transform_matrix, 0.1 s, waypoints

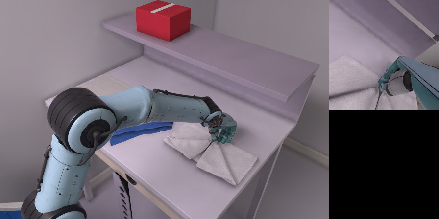R 695 404 31, 4 4 -100, 68 73 6, 0, tips 18 48 149, 26 63 150, 4 61 150, -15 57 145, -33 60 130. Camera 457 -380 788, 3 79 -61, 100 -4 0
matrix: -0.734 0.678 0.036 0.695 0.679 0.733 0.041 0.404 0.001 0.055 -0.998 0.031; gripper: 0.000; thumb: 0.018 0.048 0.149; index: 0.026 0.063 0.150; middle: 0.004 0.061 0.150; ring: -0.015 0.057 0.145; little: -0.033 0.060 0.130

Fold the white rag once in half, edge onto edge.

matrix: -0.735 0.677 0.041 0.702 0.678 0.734 0.036 0.413 -0.005 0.054 -0.999 0.033; thumb: 0.019 0.067 0.143; index: 0.025 0.052 0.146; middle: 0.005 0.057 0.148
